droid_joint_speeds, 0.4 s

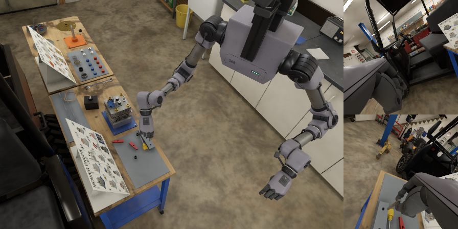R joints 0 16 104 41 -75 -41, 448 -277 123, 0 0 -100, 71 71 0, 0, tips 15 38 124, 21 56 126, 5 44 66, -12 42 59, -27 39 54. L joints -25 41 123 23 -36 23, 435 360 236, 32 -14 -94, -94 9 -34, 0, tips 21 -44 80, 20 -47 125, 5 -44 74, -11 -40 66, -27 -37 60. Torso joints 636. Base. Camera 1035 166 1256, -55 -30 -78, -57 81 9

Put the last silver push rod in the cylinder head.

[0.07, 0.44, 0.08, 0.42, -0.05, 0.14, 0.99, 0.000, 0.000, 0.000, 0.000, 0.000, 0.000, 0.000, 0.000, 0.000, 0.000, 0.000, 0.000, 0.000, 0.000, 0.000, 0.00, 0.01, 0.00, 0.00, 0.00, 0.01, 1.00, 0.000, 0.000, 0.000, 0.000, 0.000, 0.000, 0.000, 0.000, 0.000, 0.000, 0.000, 0.000, 0.000, 0.000, 0.000, 0.000, 0.000, 0.000, 0.000]
